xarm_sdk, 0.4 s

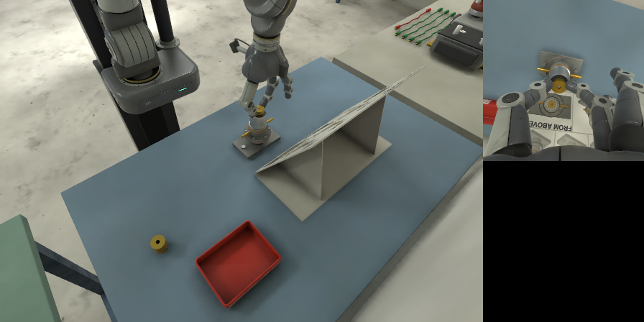R 450 204 149, -2 1 -100, -23 97 1, 23, tips 0 -33 176, 30 94 177, 0 13 178, -30 94 177. Camera 878 -164 631, -49 35 -80, 57 82 1
arm.set_servo_cartesian([449.8, 203.9, 149.0, 179.2, -1.1, -166.8])
arm.set_gripper_position(126)
arm.move_thumb(0.0, -32.6, 175.9)
arm.move_index(30.3, 93.6, 176.7)
arm.move_middle(0.0, 13.2, 177.5)
arm.move_ring(-30.3, 93.5, 176.7)

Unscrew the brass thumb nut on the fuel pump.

arm.set_servo_cartesian([449.7, 203.5, 148.9, 179.2, -1.1, -166.8])
arm.set_gripper_position(175)
arm.move_thumb(0.0, -37.9, 176.0)
arm.move_index(30.3, 94.9, 175.7)
arm.move_middle(0.0, 19.0, 177.9)
arm.move_ring(-30.3, 95.4, 176.3)
